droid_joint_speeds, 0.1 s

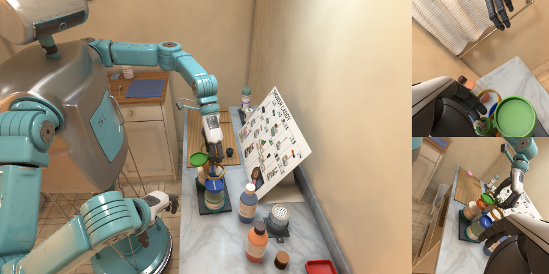R joints 1 57 29 119 95 -97 -38, 334 -380 252, 0 0 -100, 50 86 0, 85, tips 15 -3 124, 22 97 125, 4 97 125. L joints 89 4 -89 74 89 -53 -4, 481 -124 227, -2 -1 -100, -30 96 0, 37, tips 15 -21 125, 21 -73 126, 4 -73 126. Torso joints 398. Base. Camera 448 -691 787, 2 76 -65, 100 -5 -3

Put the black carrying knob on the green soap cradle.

[0.35, 0.28, -0.18, 0.07, 0.25, 0.02, 0.36, 0.11, 0.000, 0.000, 0.000, 0.000, 0.000, 0.000, 0.000, 0.000, 0.000, 0.17, 0.12, 0.15, 0.15, 0.10, -0.21, 0.05, 0.61, 0.000, 0.000, 0.000, 0.000, 0.000, 0.000, 0.000, 0.000, 0.000, 0.000, 0.000, 0.000, 0.00]
